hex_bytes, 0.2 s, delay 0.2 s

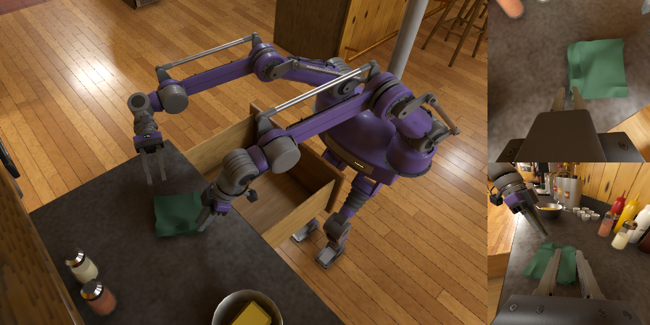R -238 788 594, 28 34 -90, -95 0 -30, 29. L -110 840 482, -45 88 -11, -23 0 97, 14. Camera 1149, 1 77 64, 100 -1 0

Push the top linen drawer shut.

80C7A261C800800800A4B8058238C2800800800E1D
